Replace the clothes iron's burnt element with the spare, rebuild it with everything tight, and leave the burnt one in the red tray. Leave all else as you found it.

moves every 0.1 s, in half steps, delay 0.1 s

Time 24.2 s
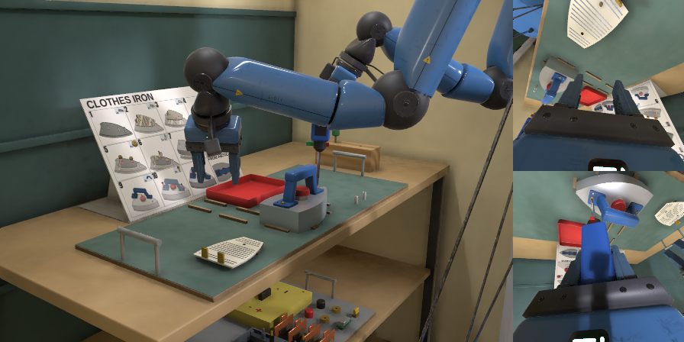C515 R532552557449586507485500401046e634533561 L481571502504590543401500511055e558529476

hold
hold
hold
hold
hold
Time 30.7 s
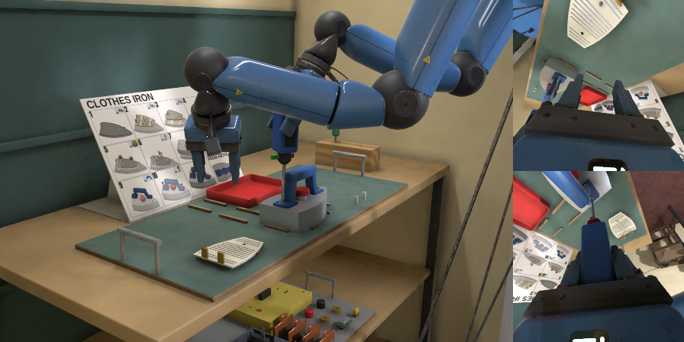C515 R511552525454586479543501410046e612525554 L482571502504590543401500511055e558529476

hold
hold
hold
hold
hold
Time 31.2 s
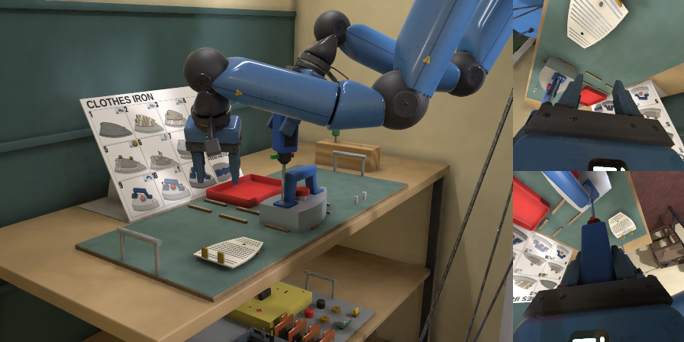C515 R511552525454586479543501410046e612525554 L481571502504590543401500511055e558529476

hold
R500528500
hold
hold
R500530498
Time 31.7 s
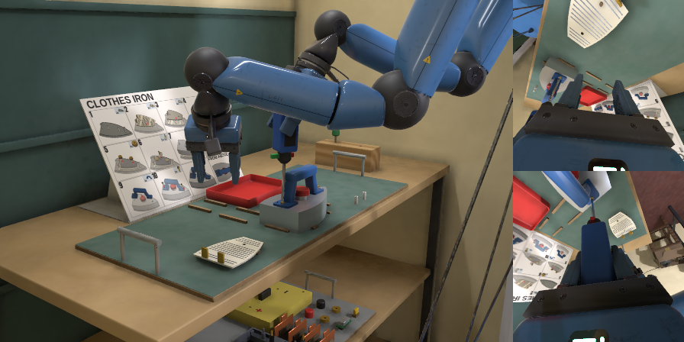C515 R511552525454586479543501410046e612525554 L482571502504590543401500511055e558529476

hold
hold
R498530500
hold
hold
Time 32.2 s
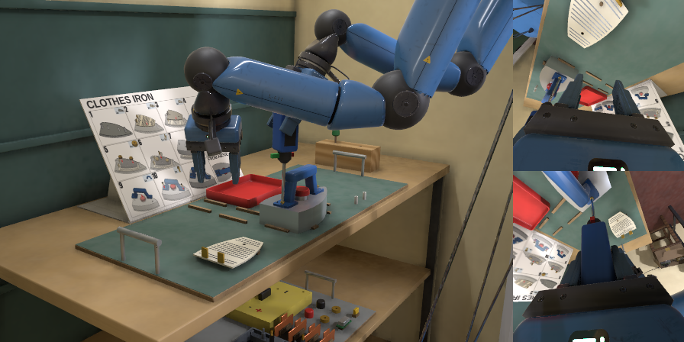C515 R511552525454586479543501410046e612525554 L482571502504590543401500511055e558529476

hold
hold
R500530500
hold
hold
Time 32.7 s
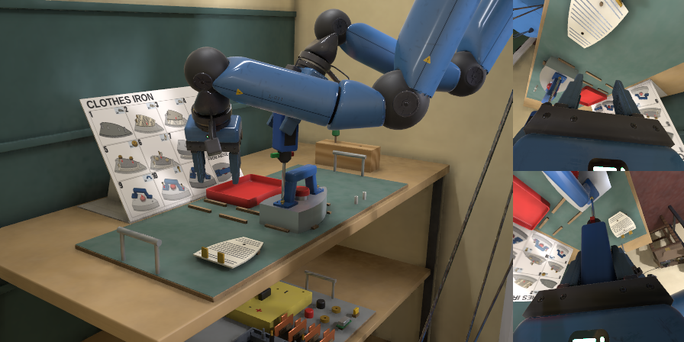C515 R510552525453586479543501410046e612525554 L482571502504590543401500511055e558529476

hold
hold
hold
R500530500
hold
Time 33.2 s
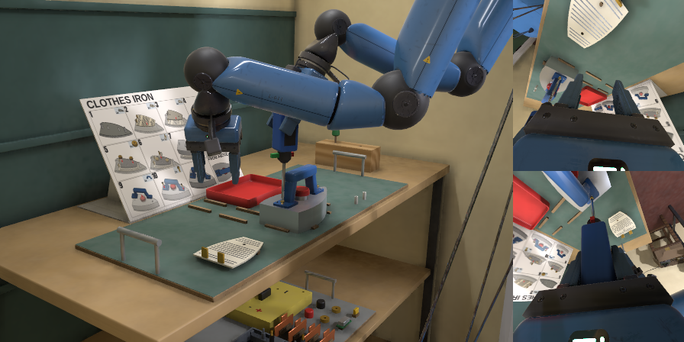C515 R510552525453586479543501410046e612525554 L482571502504590543401500511055e558529476

hold
hold
R500528500
hold
hold
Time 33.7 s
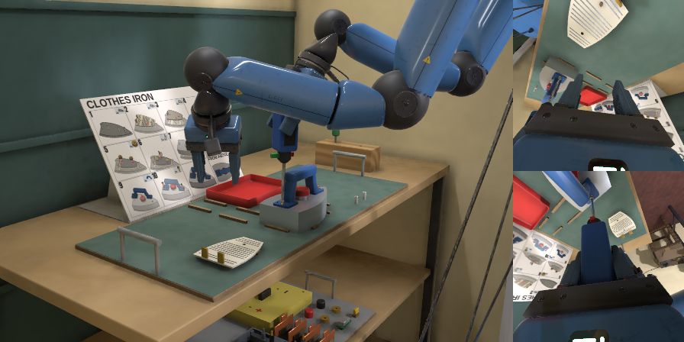C515 R510552525454586479543501410046e612525554 L481571502504590543401500511055e558529476

hold
hold
R502526500
hold
hold
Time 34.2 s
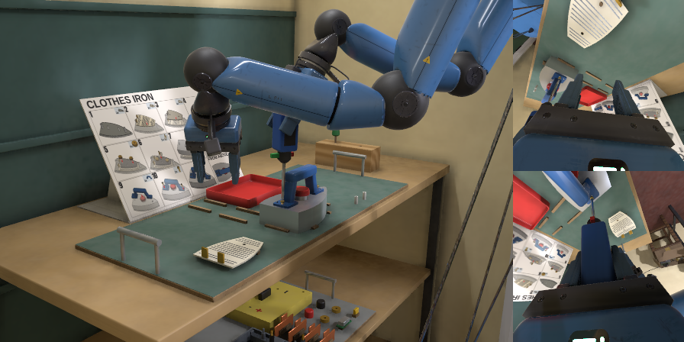C515 R510552525453586479543501410046e612525554 L481571502504590543401500511055e558529476

hold
hold
R502526500
hold
hold
